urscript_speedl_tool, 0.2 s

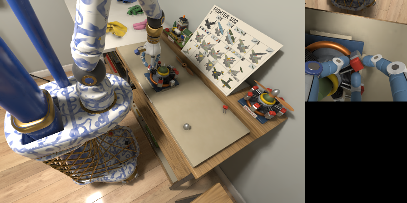R 42 520 640, 0 100 0, -12 0 99, 27, tips 0 -22 146, 19 11 147, -19 10 147. Base. Camera 1451, 8 80 60, 99 -10 0

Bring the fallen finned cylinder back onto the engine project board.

speedl(in_tool([0.004, 0.001, -0.044, 0.00, 0.00, 0.00]), a=5)
rq_move(206)
set_thumb([0.000, 0.000, 0.000])
set_index([0.000, 0.000, 0.000])
set_middle([0.000, 0.000, 0.000])
set_base([0.000, 0.000, 0.00])
